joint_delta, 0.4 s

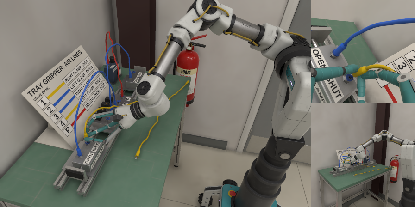R joints 118 -9 -126 82 -137 44 0, 729 237 124, 82 32 -47, 48 -83 28, 8, tips 0 -16 197, -3 4 196, -9 2 200. Torso joints 313. Camera 330 738 740, 21 -76 -62, -96 -27 1

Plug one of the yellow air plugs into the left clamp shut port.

R498491499493512511467514t500519494i482484489m530486486
